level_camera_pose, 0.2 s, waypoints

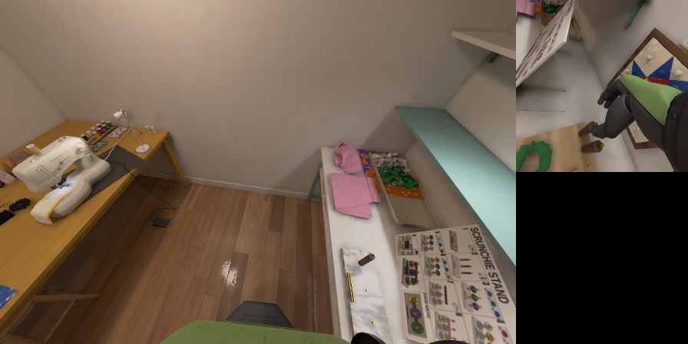R 732 710 -189, -7 100 5, 77 3 63, 45, tips 15 17 124, 24 76 126, 6 77 125, -10 40 66. Base. Head 5 48. Camera 1652, 0 74 67, 100 0 0
R683678203493600505577503563045t500500500i500500500m500500500r500500500 B500500500 E500500

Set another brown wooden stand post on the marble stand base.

R685677200499600501575500567045 E500501
